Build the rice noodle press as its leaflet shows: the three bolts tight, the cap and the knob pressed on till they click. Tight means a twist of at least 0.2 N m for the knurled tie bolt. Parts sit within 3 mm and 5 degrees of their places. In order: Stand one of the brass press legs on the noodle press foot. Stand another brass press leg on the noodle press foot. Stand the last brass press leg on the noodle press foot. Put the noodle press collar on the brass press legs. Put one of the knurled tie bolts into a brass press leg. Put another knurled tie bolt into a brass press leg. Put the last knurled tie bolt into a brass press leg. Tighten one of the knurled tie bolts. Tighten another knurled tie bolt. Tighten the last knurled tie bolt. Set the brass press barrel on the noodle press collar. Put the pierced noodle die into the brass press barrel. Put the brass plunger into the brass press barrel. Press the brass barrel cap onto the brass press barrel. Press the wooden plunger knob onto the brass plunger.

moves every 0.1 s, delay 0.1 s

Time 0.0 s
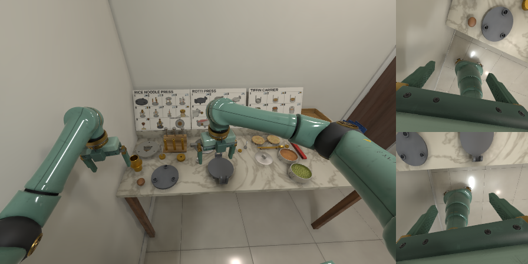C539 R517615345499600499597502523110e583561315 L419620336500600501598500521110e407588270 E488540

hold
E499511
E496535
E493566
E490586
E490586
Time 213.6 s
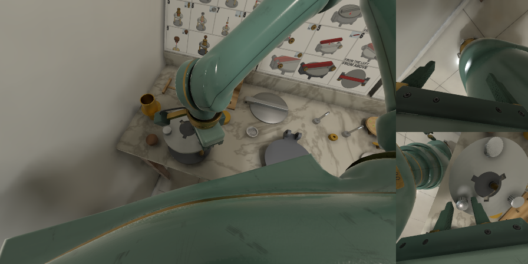C563 R503599291502600499451502587038e560516325 L441725229500600501597500526110e433607193 E485564

R499500499500438500500
R500500499500438500500
R501499500500437500500
R501500501500438500500
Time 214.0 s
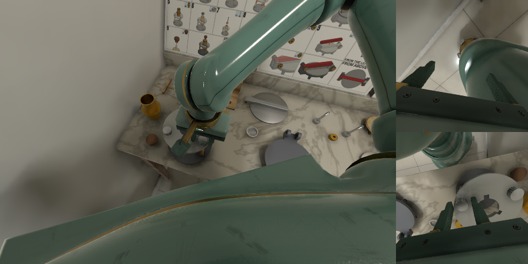C563 R503599290502600501401502515038e562523326 L441725229500600501597500526110e433607193 E485564

R500500500500438500500
R499500500500439500500
R500500499500438500500
R500500499500452500500
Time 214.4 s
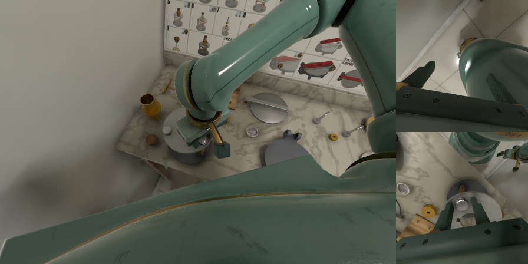C563 R503599290501600502426502432038e564530327 L441725229500600501597500526110e433607193 E485564

R500500500500475500500
hold
hold
hold
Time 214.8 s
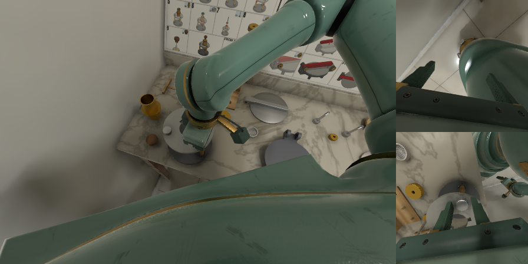C563 R503599290500600502463502407038e564533327 L441725229500600501597500526110e433607193 E485564

R501499500500500500500
hold
hold
hold
R500500499500500500495
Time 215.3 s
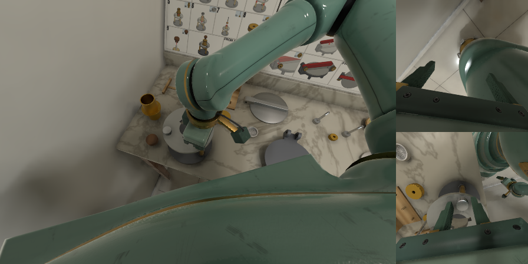C563 R503599290500600502462502407038e565533327 L441725229500600501597500526110e433607193 E485564

hold
R500500500500500500495
hold
R500499500500500500495
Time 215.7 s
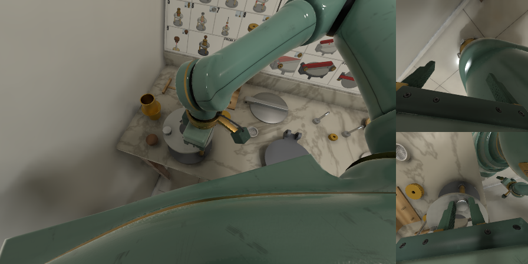C563 R503599290500600502463502407028e564533327 L441725229500600501597500526110e433607193 E485564

hold
R500499500500500500495
hold
R500499500500500500495
R500499500500500500504
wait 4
R500499500500509500500
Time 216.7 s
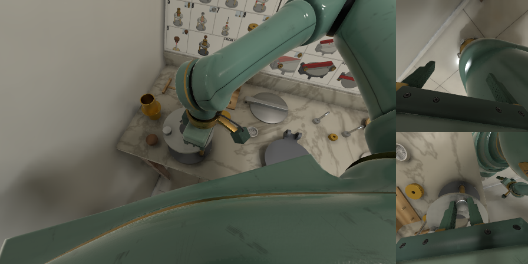C563 R503599290500600502463502407024e564533327 L441725229500600501597500526110e433607193 E485564

R500499500501525500500
R500499500501537500500
R500499500500540500500
R500499500500541500500
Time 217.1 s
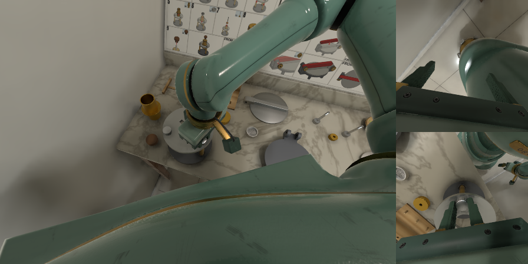C563 R503599290501600502431502428024e564530327 L441725229500600501597500526110e433607193 E485564

R500499499501541500500
R500499499501541500500
R500499499500542500500
R500499499500541500500
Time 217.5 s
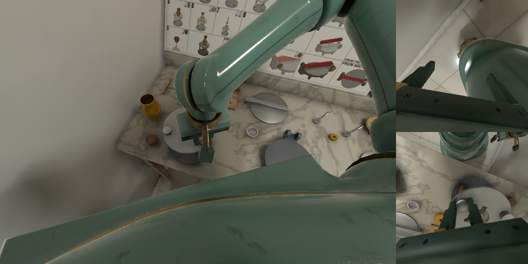C563 R503599290502600502402502479024e562525327 L441725229500600501597500526110e433607193 E485564

R500499499500541500500
R500499499500541500500
R500499499500542500500
R500499500500541500500
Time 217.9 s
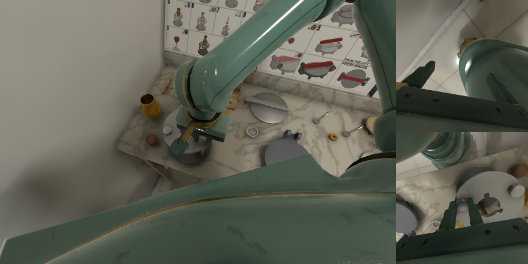C563 R503599290503600501408502538024e561519326 L441725229500600501597500526110e433607193 E485564

R500499500500541500500
R500499500500541500500
R500499500501541500500
R500499499501541500500
